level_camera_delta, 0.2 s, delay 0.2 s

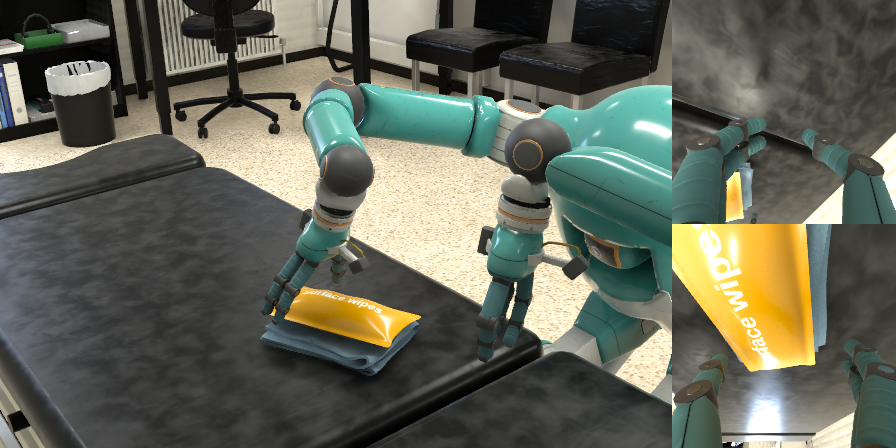R -71 617 1142, -29 92 25, -66 -1 -75, 126, tips 0 -72 147, 12 73 146, -12 73 147. L 166 542 867, -18 98 -8, -47 -16 -87, 39, tips 0 29 146, 12 -27 147, -12 -27 147. Camera 693, -2 40 91, 100 4 0

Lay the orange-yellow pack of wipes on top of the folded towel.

R511422490t500497499i500501500m500501500 L500500500500500500501i500500500m500500500
